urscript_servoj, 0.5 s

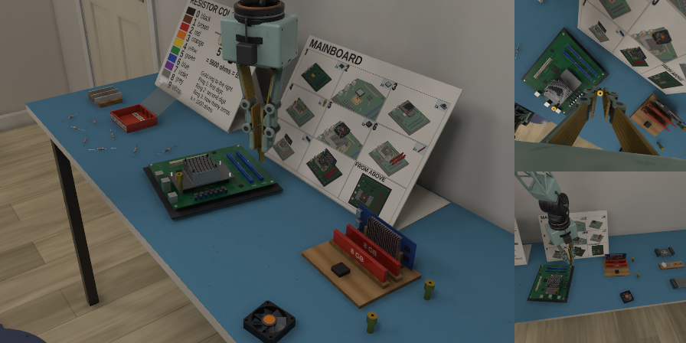R joints 30 45 111 -2 24 -54, 658 -374 145, 1 -2 -100, 43 -90 2, 14. Torso joints 232. Camera 75 -1125 632, 52 68 -51, 79 -61 0
servoj([0.5321, 0.7784, 1.9313, -0.0286, 0.4171, -0.9460])
rq_move(235)
set_torso([0.232])

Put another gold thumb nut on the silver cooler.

servoj([0.4527, 0.7474, 2.0318, -0.0071, 0.3628, -0.9950])
rq_move(241)
